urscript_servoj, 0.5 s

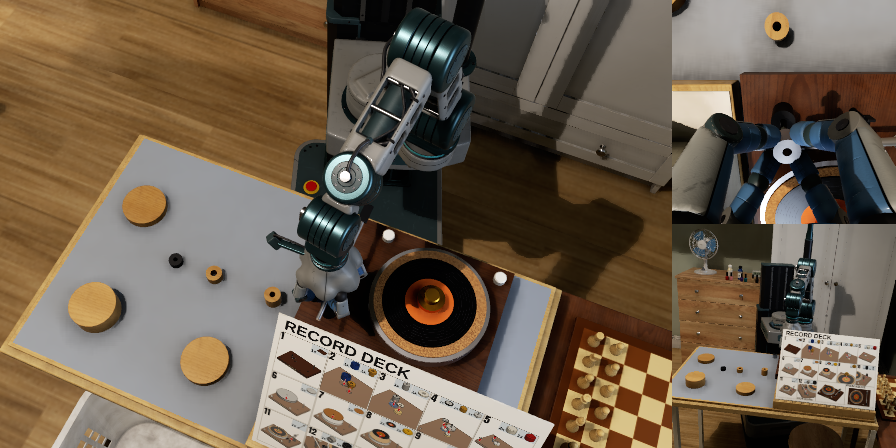R joints -35 63 13 107 0 61 -144, 510 -72 914, -1 1 -100, -44 90 1, 20, tips 0 -18 156, 21 0 157, 0 21 157, -18 0 156. Torso joints 527. Base. Camera 950 -46 2053, -45 -2 -89, -7 100 1
servoj([-0.6122, 1.1054, 0.2187, 1.8730, -0.0053, 1.0592, -2.5184])
rq_move(224)
set_thumb([0.000, -0.018, 0.156])
set_index([0.021, 0.000, 0.157])
set_middle([0.000, 0.021, 0.157])
set_ring([-0.018, 0.000, 0.156])
set_torso([0.527])
set_base([0.000, 0.000, 0.0000])

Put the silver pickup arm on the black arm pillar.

servoj([-0.5932, 1.0712, 0.2688, 1.8421, 0.0134, 1.0823, -2.5195])
rq_move(247)
set_thumb([0.000, -0.007, 0.151])
set_index([-0.003, 0.002, 0.143])
set_middle([0.000, -0.004, 0.143])
set_ring([-0.002, 0.002, 0.148])
set_base([0.000, 0.000, 0.0002])
